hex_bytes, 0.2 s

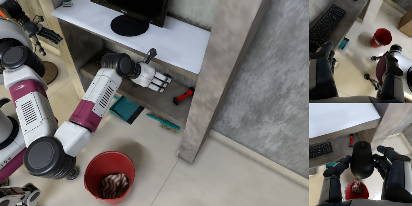R 35 622 601, 57 69 43, 67 -9 -74, 54, tips 0 -32 149, 23 48 147, 0 39 149, -23 39 149. L -524 750 947, 64 72 -25, -18 -18 -97, 126, tips 0 76 145, 23 -74 147, 0 -74 147, -23 -74 147. Camera 1083, 3 79 61, 100 -3 0

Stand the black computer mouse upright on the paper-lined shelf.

A207DC7708A9812760B12800800800800800800800800800800800800800800800800800800000800800800800800800800800800800800800
